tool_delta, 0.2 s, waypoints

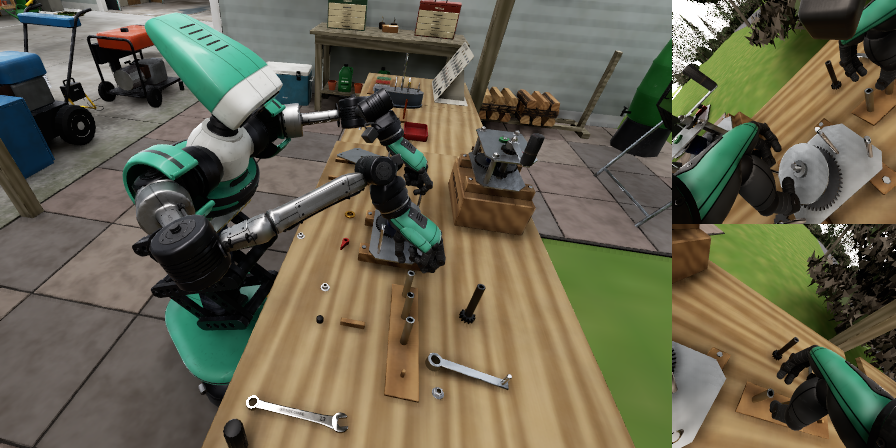R 185 482 495, 0 100 1, 94 0 -35, 32, tips 15 23 124, 23 70 125, 6 70 125, -10 40 66, -22 39 60. L 194 454 706, 0 100 0, -94 0 35, 25, tips 17 -19 106, 16 -75 107, 6 -44 75, -10 -40 65, -21 -39 59. Base. Camera 1447, 3 62 78, 100 -5 0

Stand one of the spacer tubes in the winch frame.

R500500500500500500501t500500500i500500500m500501500r500500500l501500500 L500499488500500500499t500500500i500499500m500501500r500499501l500500500 B500500500
